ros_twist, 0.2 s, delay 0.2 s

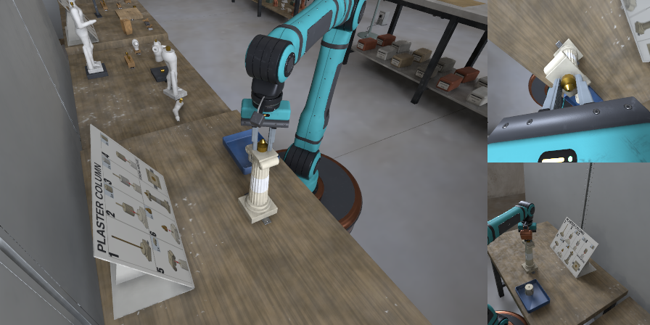R 472 93 260, 0 0 -100, 65 -76 1, 27. Camera 913 439 717, -54 -50 -68, -69 72 2

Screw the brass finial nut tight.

twist: {linear: {x: 0.000, y: 0.003, z: 0.000}, angular: {x: 0.00, y: 0.00, z: 0.00}}
gripper: {position: 0.042}
